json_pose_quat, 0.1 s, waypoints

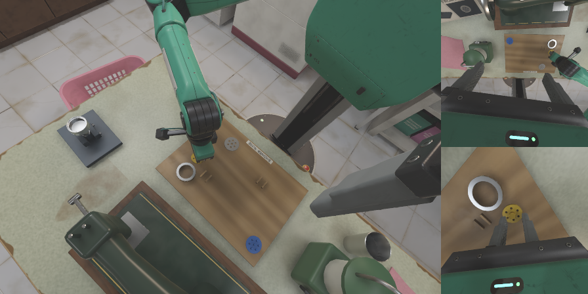R 544 -92 44, 1 0 -100, -33 -94 0, 28. L 609 187 508, 0 0 -100, 0 -100 0, 110. Camera 692 87 637, -33 -24 -91, -78 61 12
{"right": {"position": [0.544, -0.092, 0.044], "rotation": [0.001, -0.986, 0.166, -0.003], "gripper": 0.028}, "left": {"position": [0.609, 0.187, 0.508], "rotation": [0.000, -1.000, 0.000, 0.001], "gripper": 0.110}}

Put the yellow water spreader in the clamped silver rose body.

{"right": {"position": [0.547, -0.091, 0.043], "rotation": [0.005, -0.988, 0.153, -0.005]}, "left": {"position": [0.609, 0.188, 0.508], "rotation": [0.000, -1.000, 0.000, 0.000]}}
